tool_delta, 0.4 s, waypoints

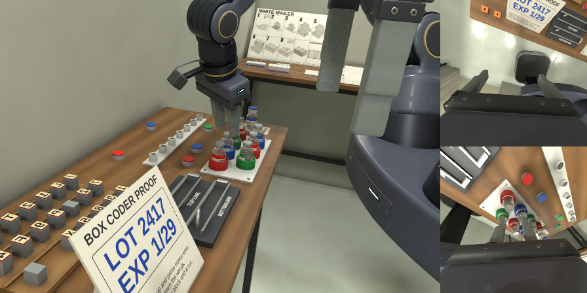R 37 257 733, 20 93 31, -63 -12 77, 35. L 108 70 300, 0 100 0, 4 0 100, 110. Camera 353, 3 38 92, 100 -9 0

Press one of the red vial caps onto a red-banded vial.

R526523495515514549500 L500500500500500500500
